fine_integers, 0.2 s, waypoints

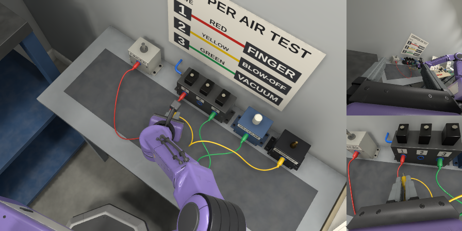R 552 -130 74, 69 8 -72, 12 -99 0, 13. L 322 458 367, 72 -69 -7, -64 -71 30, 94. Camera 206 -293 1010, 34 16 -93, 42 -91 0
55158,-13015,7429,-28717,-1738,-11522,1262,32245,45782,36662,18500,-4307,15258,9400

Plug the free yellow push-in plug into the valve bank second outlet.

55696,-15064,7455,-28660,1045,-13506,0,32224,45834,36642,18496,-4298,15263,9400
